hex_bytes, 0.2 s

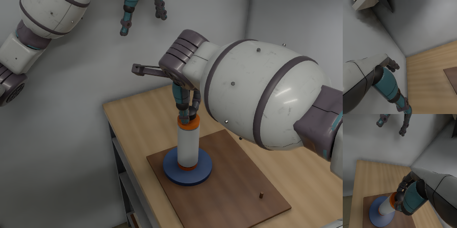R 30 543 635, -1 100 0, 25 0 97, 29, tips 21 33 153, 31 81 153, 5 83 153. L -87 426 895, 0 100 0, -71 0 -71, 119, tips 21 13 152, 30 -130 154, 6 -130 154. Camera 767, -1 66 75, 100 2 0

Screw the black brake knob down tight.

80680C80D80D805C66E138008008008008008008008008007FE801800800800800000800800800800800800800800800
